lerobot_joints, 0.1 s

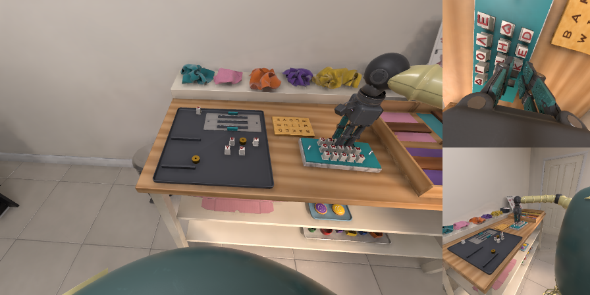R joints 104 46 80 108 99 88 -45, 714 -175 897, 0 0 -100, 97 26 0, 21. Torso joints 505. Camera 125 29 1353, 63 26 -73, 37 -93 0
{"j1.pos": 104.2, "j2.pos": 46.5, "j3.pos": 80.3, "j4.pos": 107.7, "j5.pos": 99.4, "j6.pos": 87.7, "j7.pos": -44.9, "grip.pos": 19, "t1.pos": 504.7}

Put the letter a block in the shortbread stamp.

{"j1.pos": 105.4, "j2.pos": 46.3, "j3.pos": 80.8, "j4.pos": 107.4, "j5.pos": 100.6, "j6.pos": 88.8, "j7.pos": -45.0, "grip.pos": 19, "t1.pos": 504.7}
